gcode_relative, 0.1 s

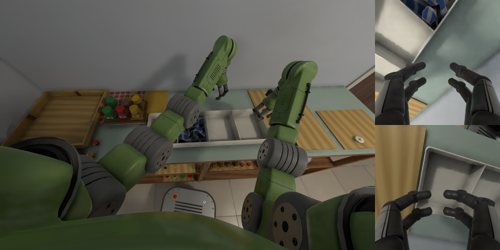R 549 -316 135, 1 1 -100, -47 88 0, 21, tips 18 -18 131, 18 19 131, -18 18 130, -18 -18 130. L 662 -66 151, 8 -3 -100, 65 76 3, 47, tips 19 32 146, 18 -32 146, -18 -32 146, -18 31 146. Base. Head 9 57. Camera 103 9 660, 53 8 -84, 15 -99 0

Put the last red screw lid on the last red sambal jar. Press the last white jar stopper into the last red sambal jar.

T1 G91 G1 X0.0 Y0.0 Z0.0 A0.0 B0.0 C0.0 S21.1
T2 G91 G1 X0.0 Y0.0 Z0.0 A0.0 B0.0 C0.0 S47.8
M100 (base) 7.1 -28.2 0.1
